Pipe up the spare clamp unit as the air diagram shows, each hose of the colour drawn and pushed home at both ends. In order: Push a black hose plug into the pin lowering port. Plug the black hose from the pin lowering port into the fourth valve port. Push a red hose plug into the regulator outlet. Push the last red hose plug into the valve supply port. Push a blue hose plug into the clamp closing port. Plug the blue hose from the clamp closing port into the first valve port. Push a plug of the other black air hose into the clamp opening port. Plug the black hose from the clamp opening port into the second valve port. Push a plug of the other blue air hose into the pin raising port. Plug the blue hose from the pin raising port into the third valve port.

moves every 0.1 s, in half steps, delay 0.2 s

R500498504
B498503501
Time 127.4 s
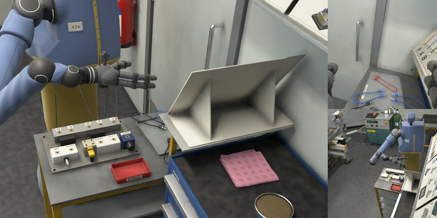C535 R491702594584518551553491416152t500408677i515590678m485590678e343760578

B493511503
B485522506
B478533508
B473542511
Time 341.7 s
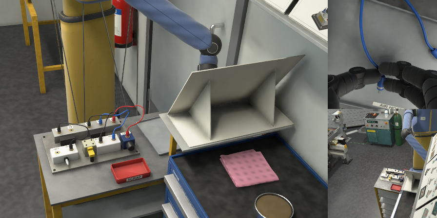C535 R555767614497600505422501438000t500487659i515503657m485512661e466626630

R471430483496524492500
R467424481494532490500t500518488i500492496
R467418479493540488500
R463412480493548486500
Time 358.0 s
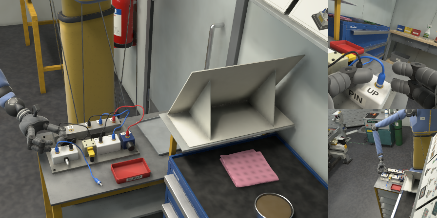C535 R418759552573514433436482426028t500474659i515525660m485525660e304657649

R494438508498498504500
R504440504495496512500
R514432497489494526500
R518420491482490539500
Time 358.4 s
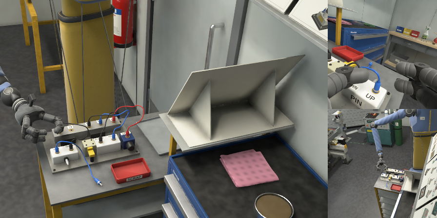C535 R414748555573514433436481426039t500468659i515530661m485531660e298648652

R520422491478484551500
R522438491477482559500
R527448487475478563500
R533460485475474565500
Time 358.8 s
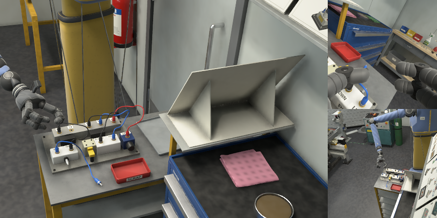C535 R418734553572526435449457426040t500468659i515530661m485531660e292635654

R535470482477470563500
R539478480479468563500
R543486478481466561500e533506467
R543492478481464559500e544512458
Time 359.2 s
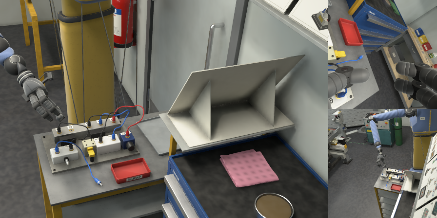C535 R424727550566545441488428432040t500468659i515530661m485531660e290628655

R545494476481458561500e556516450
R545498476485456559500e568518443
R543504478486456555500e574516441
R543508478488454553500
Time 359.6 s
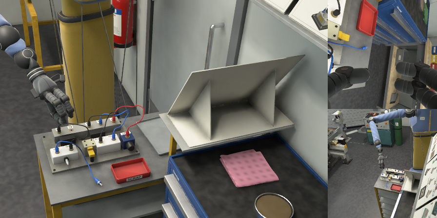C535 R432726545558564449537424447040t500468659i515530661m485531660e298630647

R541512478490450552500
R541516480492448550500
R539520482494448548500
R537524482496446546500
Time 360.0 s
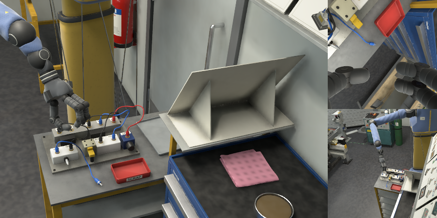C535 R440728539546579460578443474040t500468659i515530661m485531660e314633635

R535528482498442544500
R533532485500442542500
R531536487504440540500e632492450
R528542489506440538500e636494456
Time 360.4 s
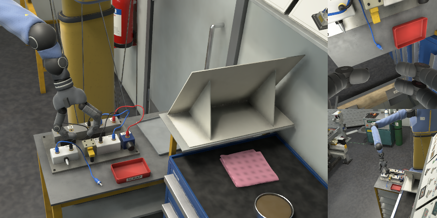C535 R448734535531591473595471513040t500468659i515530661m485531660e335634623

R526554489507442534500e642500462
R522568491509446530500
R518578491507456524500
R514588495505470516500
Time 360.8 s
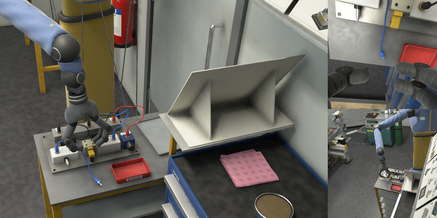C535 R453743532515598487585494553040t500468659i515530661m485531660e361632614

R510586500502484508500
R508570500
R504550500498500502500
R504530502
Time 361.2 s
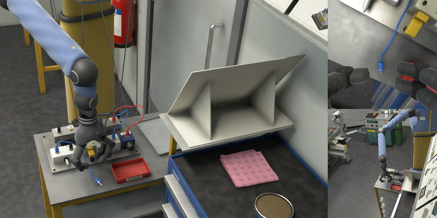C535 R456761530506600495570500572040t500468659i515530661m485531660e381638612

R504512504
R502502504
hold
hold
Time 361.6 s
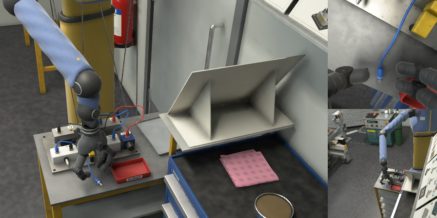C535 R457769530505600494569500572040t500468659i515530661m485531660e386643612

R498508496506492508500t500505500i500497500m500497500
R498518492515486513500t500508500i500494500m500495500
R502522494515486515500t500507500m500495500
R500520498511490512500t500503500i500494500m500495500
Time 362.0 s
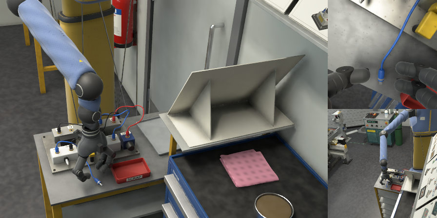C535 R456770529504600496568501573038t500469659i515530660m485531660e390643612

R500516504506494508500t500501500m500495500
R498514506t500501500m500496500
R496508508t500498499i500499499m500499499
Rt500502498i500496498m500497498
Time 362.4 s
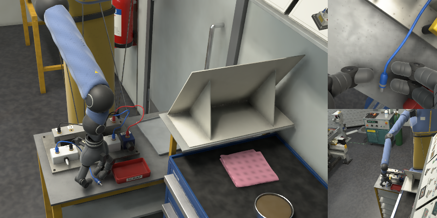C535 R457775527496600505562499579025t500476659i515523660m485524660e412648615

Rt500500499i500499500m500499500
Rt500504499i500497499m500497499
Rt500504501i500496501m500496501
hold
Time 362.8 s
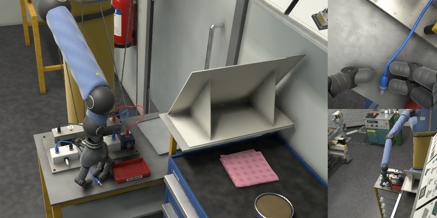C535 R456776527496600505562499579022t500476657i515520660m485521659e414650615

Rt500503501i500496501m500496501
Rt500503500i500495500m500496500
R498496508t500504500i500495500m500495500
Rt500504500i500495500m500495500
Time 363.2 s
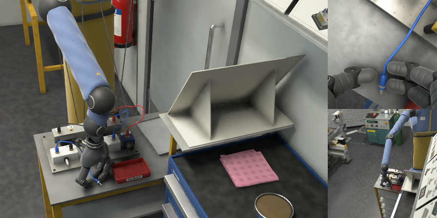C535 R456776527495600505562499579013t500481658i515516660m485517660e414650615

Rt500504500i500495500m500495500
Rt500499500i500495500m500499500
Ri500494500m500501500
Ri500494499
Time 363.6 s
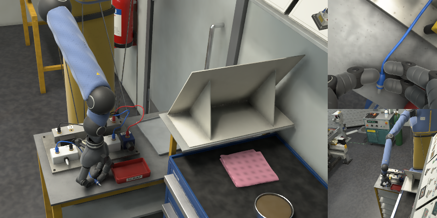C535 R456776527495600505562499578005t500484659i515511661m485513661e414650615

Ri500494499
Rt500505498i500498498m500496498
Ri500498498m500495498
Rt500506498m500495498
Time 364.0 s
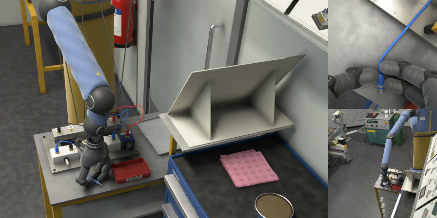C535 R456776527495600505562499578005t500482659i515505661m485514661e414650615

Rt500504499
hold
Rt500505498i500497498m500495498
hold
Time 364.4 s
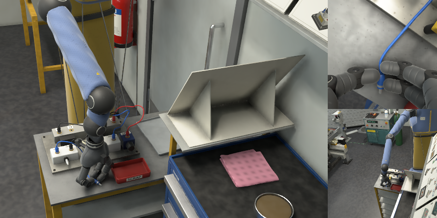C535 R456776527495600505562499578001t500485658i515505660m485512660e414650615

Rt500505497i500496498m500495498
Rt500505497m500495498
hold
R498494508
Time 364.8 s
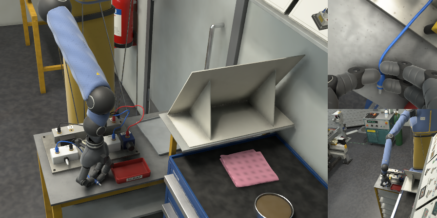C535 R456776527495600505562499578000t500485658i515505660m485512660e414650615

R498482508
R498468508m500494498
R498458506
R498456504
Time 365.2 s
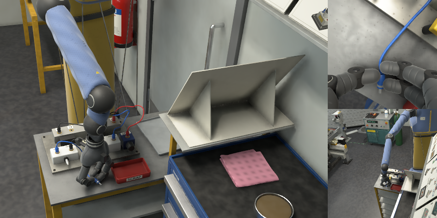C535 R457775528495600505562499579001t500485658i515505660m485512660e413649615

R500470504
R498488506500500500500
hold
R498496506
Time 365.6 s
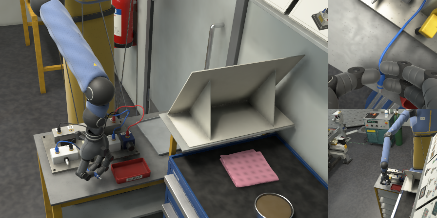C535 R456768527495600504562499579001t500485658i515505660m485512661e409644613

R498498506
R486508511496508494500
R477520515490514490500
R475526513490512490500t500507497i500496498m500493497
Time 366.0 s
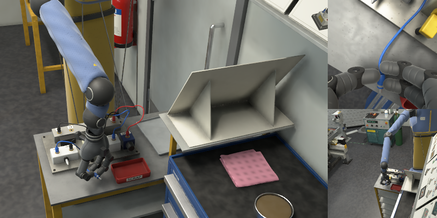C535 R457769527496600504562499578001t500485658i515505660m485512661e409644613

R490526508i500495497
R502516504t500504497i500500498m500496497
Rt500497500i500509500m500503499
Rt500492500i500516500m500509499
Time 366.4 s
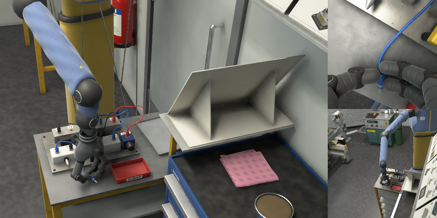C535 R453775529501600499567500574000t500485659i515504660m485512661e394646613

R496496504t500492500i500516501m500509500
Ri500510501
hold
hold
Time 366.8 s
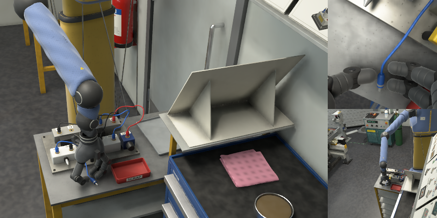C535 R453775529501600499567500574019t500478659i515520660m485520660e394647613

hold
hold
hold
R498500502496494496500
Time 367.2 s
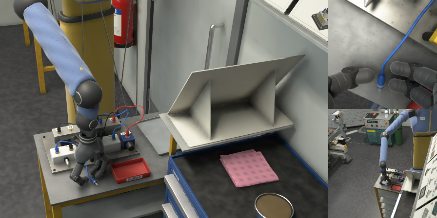C535 R453775529501600499567500574022t500477658i515521660m485521660e394647613

R496506500492486490500
R496506502492488492500
R498502502
R504500504
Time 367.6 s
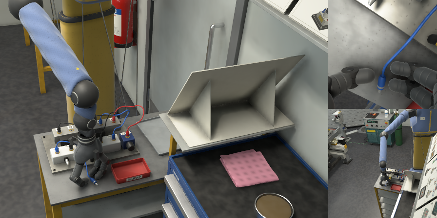C535 R452777528504600496563500578022t500477658i515522660m485521660e390647613

hold
Rt500505500i500497500m500496500
Rt500507500i500496500m500495500
Ri500496501m500495500
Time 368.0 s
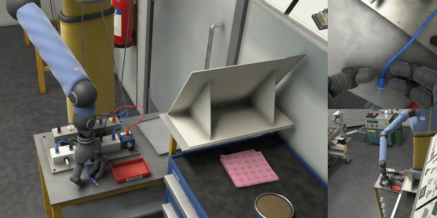C535 R453777528505600495562501579022t500477658i515521660m485521660e388648613

Rt500504500i500496501m500495500
Rt500503500i500496501m500495500
Ri500495500m500495500
Rt500498500i500495500m500499500
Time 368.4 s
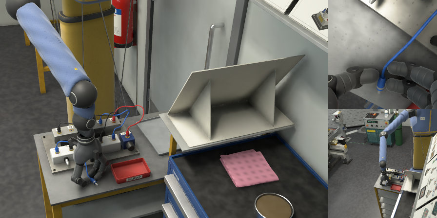C535 R453777528505600495562501578009t500484659i515516660m485515660e388648613

Ri500495500
Ri500495500
Ri500495500
Ri500495501
